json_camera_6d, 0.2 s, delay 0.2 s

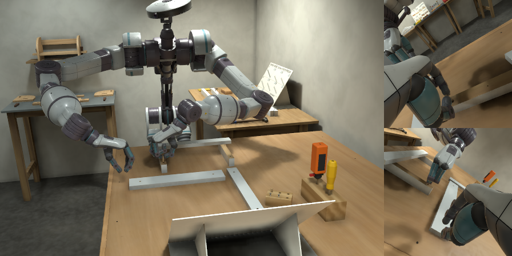R -285 161 1510, 23 92 33, 96 -27 8, 8, tips 22 44 154, 30 73 155, 6 72 154. L -130 139 1643, -1 96 29, 96 -7 27, 0, tips 25 -45 133, 28 -68 135, 8 -56 78. Base. Camera 1496, -3 -95 -31
{"right": {"position": [-0.285, 0.161, 1.510], "rotation": [-0.162, -0.302, 0.939, 0.961, -0.265, 0.080], "gripper": 0.008, "thumb": [0.022, 0.044, 0.154], "index": [0.030, 0.073, 0.155], "middle": [0.006, 0.072, 0.154]}, "left": {"position": [-0.130, 0.139, 1.643], "rotation": [-0.281, -0.277, 0.919, 0.960, -0.070, 0.272], "gripper": 0.000, "thumb": [0.025, -0.045, 0.133], "index": [0.028, -0.068, 0.135], "middle": [0.008, -0.056, 0.078]}, "base": [0.000, 0.000, 0.000]}

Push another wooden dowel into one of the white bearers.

{"right": {"position": [-0.285, 0.161, 1.510], "rotation": [-0.162, -0.302, 0.939, 0.961, -0.265, 0.080], "gripper": 0.008, "thumb": [0.021, 0.044, 0.154], "index": [0.030, 0.073, 0.155], "middle": [0.006, 0.072, 0.154]}, "left": {"position": [-0.130, 0.142, 1.645], "rotation": [-0.281, -0.276, 0.919, 0.960, -0.070, 0.272], "gripper": 0.000, "thumb": [0.026, -0.050, 0.131], "index": [0.029, -0.063, 0.133], "middle": [0.009, -0.056, 0.078]}, "base": [0.000, 0.000, 0.000]}
